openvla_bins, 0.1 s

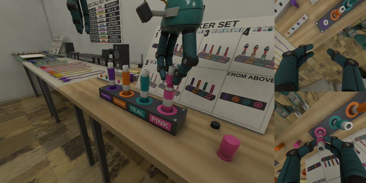R 80 -37 257, 0 90 43, -29 -41 87, 17, tips 0 -17 145, 12 16 146, -12 17 146. L -174 -199 349, 0 91 42, 18 41 -90, 36, tips 0 27 145, 12 -26 147, -12 -26 147. Base. Head 40 25. Camera 206, 0 -91 -42

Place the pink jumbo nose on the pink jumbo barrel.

128 130 129 128 128 128 3 128 128 128 128 128 128 128 128 128 128 128 128 128 128 128 72 128 128 128 128 128 128 128 128 128 128 128 128 128 128
